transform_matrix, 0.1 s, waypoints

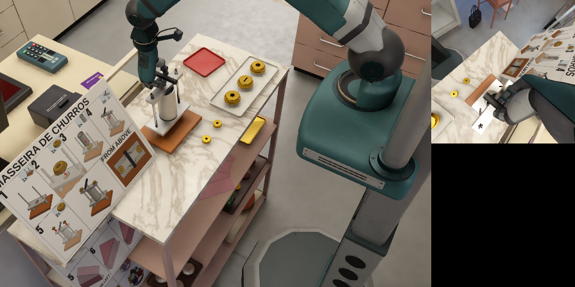R 591 69 236, -2 -60 -80, 2 80 -60, 9, tips 15 35 124, 21 59 125, 4 59 125. Base. Camera -27 812 1135, 32 -53 -78, -86 -51 0
matrix: -1.000 0.020 -0.017 0.591 0.026 0.798 -0.602 0.069 0.001 -0.602 -0.798 0.236; gripper: 0.009; thumb: 0.015 0.035 0.124; index: 0.021 0.059 0.125; middle: 0.004 0.059 0.125
base: 0.000 0.000 0.000

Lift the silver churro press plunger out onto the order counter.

matrix: -1.000 0.021 -0.016 0.591 0.026 0.798 -0.602 0.069 0.000 -0.602 -0.798 0.239; gripper: 0.000; thumb: 0.017 0.049 0.120; index: 0.020 0.048 0.122; middle: 0.004 0.055 0.124
